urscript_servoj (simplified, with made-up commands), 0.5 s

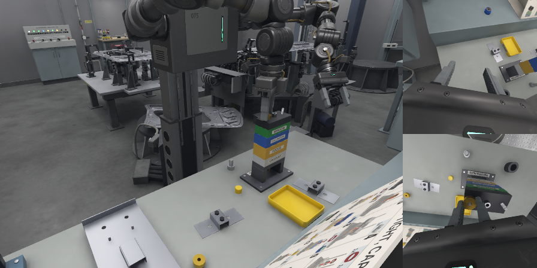R joints 107 11 -111 94 -71 15 153, 532 -114 249, 0 0 -100, -33 94 0, 27. L joints 94 55 -117 117 -24 -27 -73, 582 235 218, 62 -36 -70, -50 -86 0, 66. Torso joints 893. Base. Camera 953 -681 528, -71 54 -45, 61 79 -2
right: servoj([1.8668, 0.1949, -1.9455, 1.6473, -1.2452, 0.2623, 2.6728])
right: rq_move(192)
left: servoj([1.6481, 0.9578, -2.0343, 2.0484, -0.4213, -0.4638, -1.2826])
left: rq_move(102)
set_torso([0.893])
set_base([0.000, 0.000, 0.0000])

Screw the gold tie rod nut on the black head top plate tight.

right: servoj([1.8761, 0.1940, -1.9551, 1.6514, -1.2336, 0.2701, 2.5531])
right: rq_move(167)
set_base([0.000, 0.000, 0.0001])
